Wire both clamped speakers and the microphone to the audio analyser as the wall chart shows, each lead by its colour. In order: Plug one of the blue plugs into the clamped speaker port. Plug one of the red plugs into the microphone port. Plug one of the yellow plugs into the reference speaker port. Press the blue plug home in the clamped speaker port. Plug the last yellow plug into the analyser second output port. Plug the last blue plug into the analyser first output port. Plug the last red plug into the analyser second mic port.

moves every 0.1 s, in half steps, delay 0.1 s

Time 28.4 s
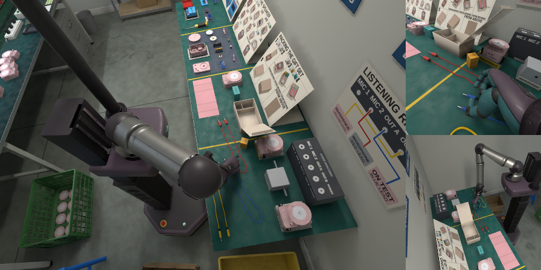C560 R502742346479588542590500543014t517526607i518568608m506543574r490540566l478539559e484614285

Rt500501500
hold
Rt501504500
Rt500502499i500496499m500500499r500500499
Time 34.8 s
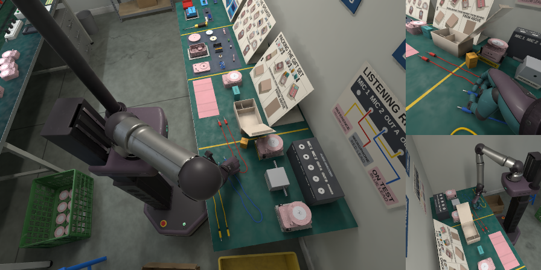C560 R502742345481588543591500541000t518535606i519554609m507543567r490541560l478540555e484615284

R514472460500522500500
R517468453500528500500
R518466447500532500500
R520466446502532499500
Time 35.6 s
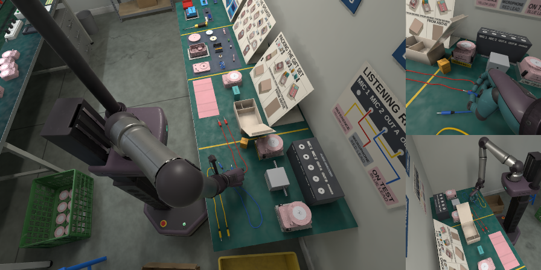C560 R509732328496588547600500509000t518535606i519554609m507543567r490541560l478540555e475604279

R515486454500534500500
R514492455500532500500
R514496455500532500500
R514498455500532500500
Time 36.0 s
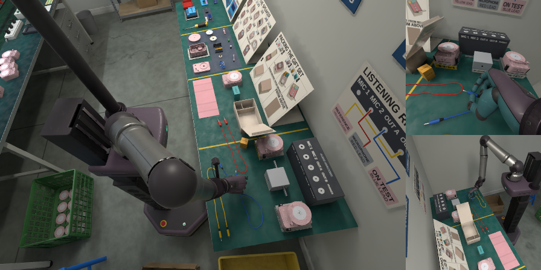C560 R512730320505588548599500489000t518535606i519554609m507543567r490541560l478540555e472601278

R514498455499532498500
R513498458499532498500
R511498459499534498500
R510500460500534500500
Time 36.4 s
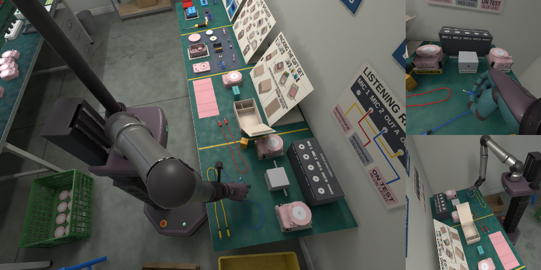C560 R515730312515588546595500469000t518535606i519554609m507543567r490541560l478540555e471601278

R510500460500532500500
R509500463498532501500
R510500465498532501500
R512500463500532500500
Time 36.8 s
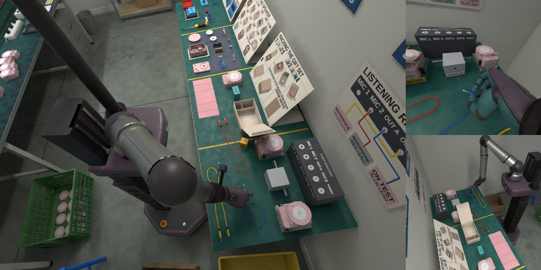C560 R518730304524588541586500449000t518535606i519554609m507543567r490541560l478540555e473600280

R511498462500532500500
R511498462499534498500
R512498463499534498500
R513500465500534500500
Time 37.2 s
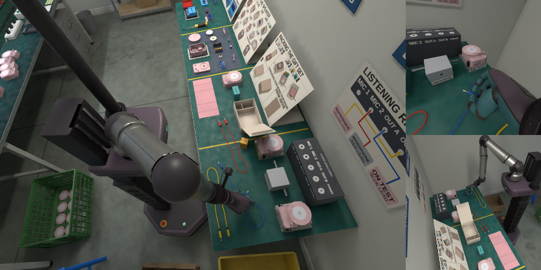C560 R520730298531588536576500435000t518535606i519554609m507543567r490541560l478540555e474600281

R513498465500532500500
R515498464498532501500
R517498465498532501500
R519500464500532500500
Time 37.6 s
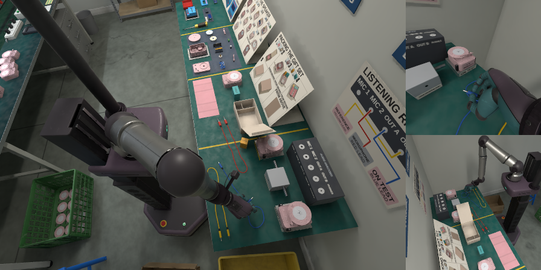C560 R523730292537588530562500421000t518535606i519554609m507543567r490541560l478540555e476600283

R520504465500532500500
R521508467499532498500
R524510470498534501500
R528512470498534501500
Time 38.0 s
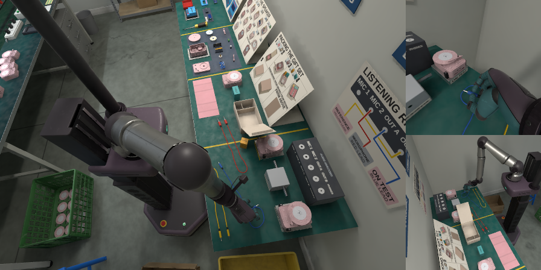C560 R527731285543588522545500411000t518535606i519554609m507543567r490541560l478540555e479601287

R531518470500534500500
R531522470500532500500
R529522471500528500500
R525516476498524501500
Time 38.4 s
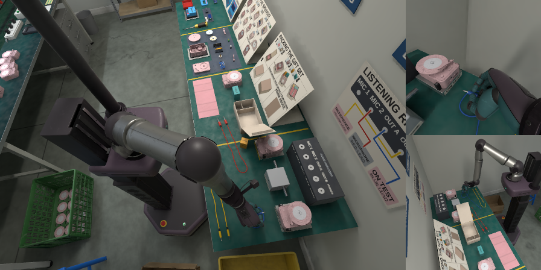C560 R533734279546588513526501403000t518535606i519554609m507543567r490541560l478540555e485604292

R518512481497520499500
R516506487499514498500
R509504492500508500500
hold
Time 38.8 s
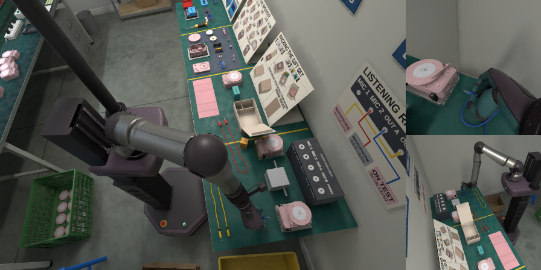C560 R537737276547588507515500401000t518536606i519554609m507543567r490541560l478540555e488607295

hold
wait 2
R503498501501500497500
R508500502499500496500
R518500502500500493500
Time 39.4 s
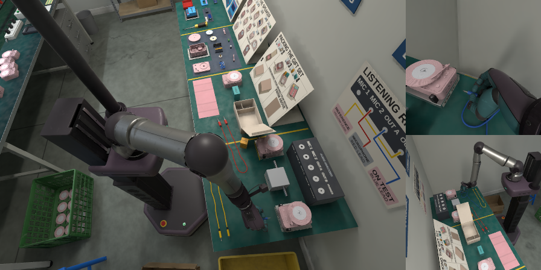C560 R537737275547588507515500401000t518536606i519554609m507543567r490541560l478540555e489607296

R525500505502498492500
R530498506501498490500
R529498507501498490500
R525500505502500492500
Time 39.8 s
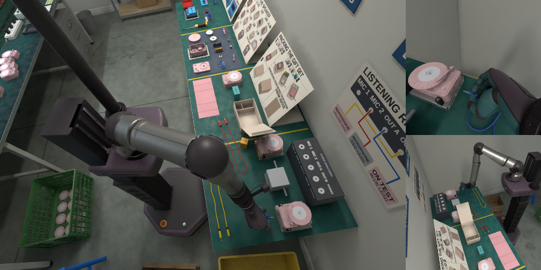C560 R542737276552585508515500401000t518536606i519554609m507543567r490541560l478540555e489610295

R518500505503500493500
R511500502
hold
hold
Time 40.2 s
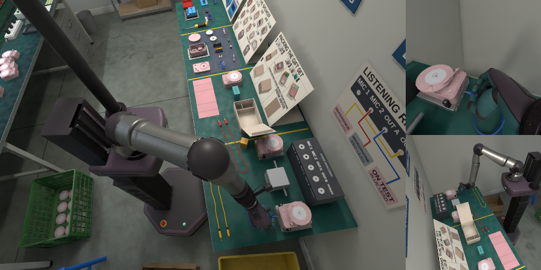C560 R546737277554583509515500401000t518536606i519554609m507543567r490541560l478540555e489611294

hold
hold
hold
hold
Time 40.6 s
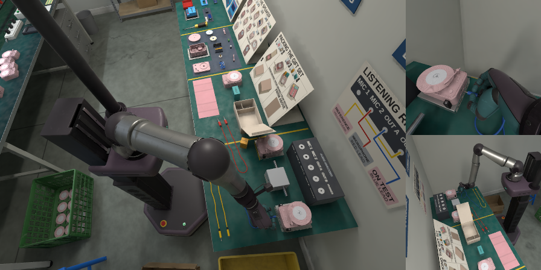C560 R546737277555583509515500401000t518536606i519554609m507543567r490541560l478540555e489611294

hold
R497496502
R497494502
R497492502
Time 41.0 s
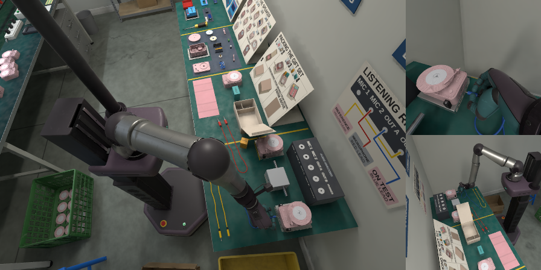C560 R546737277555583509515500401000t518536606i519554609m507543567r490541560l478540555e489611294

R497494502
hold
hold
R498498501
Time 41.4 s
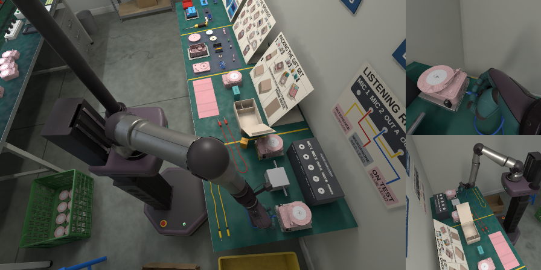C560 R545736277555583509515500401000t518536606i519554609m507543567r490541560l478540555e489610295

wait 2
R500498500
R502498499
R503496501
R504498502
R504498502
